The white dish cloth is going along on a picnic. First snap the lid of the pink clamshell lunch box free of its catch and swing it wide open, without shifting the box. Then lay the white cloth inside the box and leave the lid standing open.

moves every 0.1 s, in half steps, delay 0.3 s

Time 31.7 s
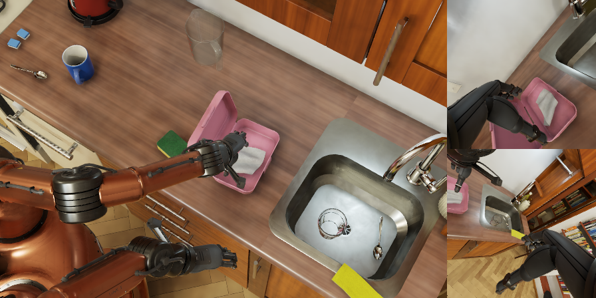C566 R484809319500600500598500521081t513490603i518589604m503589605r489590602e408727269 L499839394500600500450500413080t513511603i518413605m503410605r489410602e423760340

hold
hold
hold
hold
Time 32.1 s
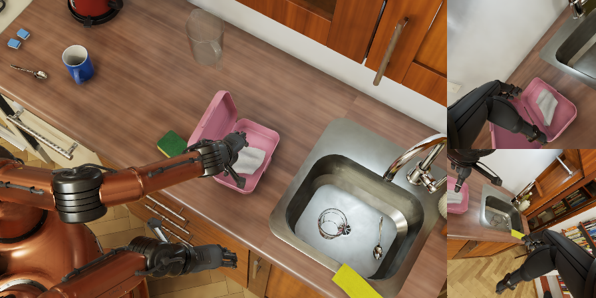C566 R484809319500600500598500521081t513490603i518589604m503589605r489590602e408727269 L499839394500600500450500413080t513511603i518413605m503410605r489410602e424760340

hold
hold
hold
hold
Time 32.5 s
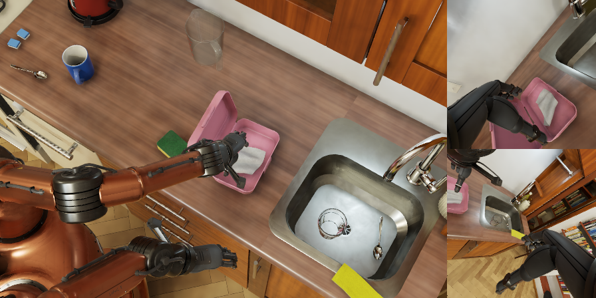C566 R484809319500600500598500521081t513490603i518589604m503589605r489590602e408727269 L499839394500600500450500413080t513511603i518413605m503410605r489410602e424760340

done
